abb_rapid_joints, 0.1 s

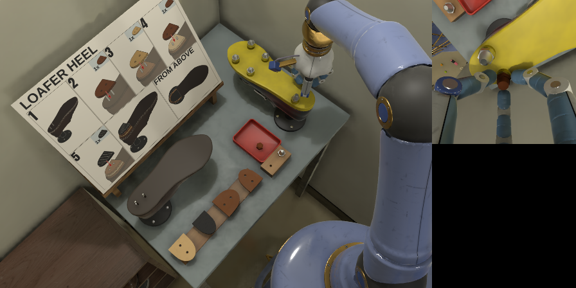R joints 35 24 -1 100 0 56 26, 428 -273 162, -1 0 -100, 47 -88 -1, 22, tips 0 -19 147, 17 9 147, -17 10 147. Torso joints 513. Base. Camera 206 227 1008, 30 -26 -92, -74 -68 -5
MoveAbsJ [35.1,24.5,-1.5,99.6,0.2,56.5,25.6], vmax, fine, tool0;
g_MoveTo 22.5;
Set_thumb [0.0,-19.1,146.7];
Set_index [16.7,9.4,146.6];
Set_middle [-16.8,9.7,146.7];
Set_torso [513.0];
Set_base [0.0,0.0,0.0];

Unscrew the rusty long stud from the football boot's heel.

MoveAbsJ [30.8,24.5,-6.9,99.7,2.8,56.4,51.5], vmax, fine, tool0;
g_MoveTo 22.4;
Set_thumb [0.0,-19.1,146.8];
Set_index [16.5,9.9,146.7];
Set_middle [-16.9,9.7,146.8];
